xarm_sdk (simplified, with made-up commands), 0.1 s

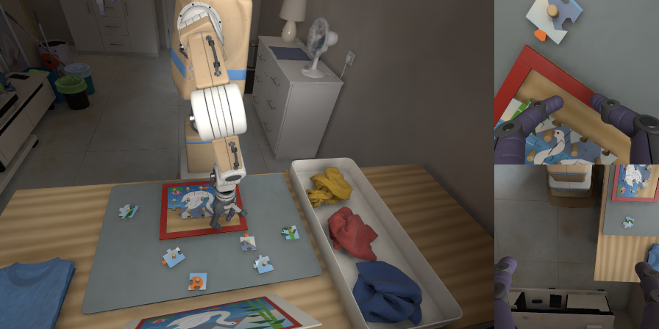R 279 54 616, 0 0 -100, 0 100 0, 126, tips 0 -74 146, 0 74 147. L -28 484 75, -1 0 -100, 77 63 -1, 28, tips 0 23 146, 0 -22 147. Base. Camera 59 970 805, -21 -71 -68, -98 19 10
right.set_servo_cartesian([279.0, 53.8, 615.7, -179.9, -0.1, -180.0])
right.set_gripper_position(850)
right.move_thumb(0.0, -74.4, 146.1)
right.move_index(0.0, 73.6, 146.7)
left.set_servo_cartesian([-27.8, 483.7, 74.6, -179.7, -0.1, 129.3])
left.set_gripper_position(190)
left.move_thumb(0.0, 22.7, 146.0)
left.move_index(0.0, -22.0, 146.5)
base.move(0.0, 0.0, 0.0)

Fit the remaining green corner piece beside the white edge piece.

right.set_servo_cartesian([279.1, 53.8, 615.7, -179.9, 0.0, -180.0])
left.set_servo_cartesian([-36.7, 491.6, 74.1, -180.0, -0.1, 119.3])
left.set_gripper_position(188)
left.move_thumb(0.0, 23.4, 146.1)
left.move_index(0.0, -21.8, 146.4)
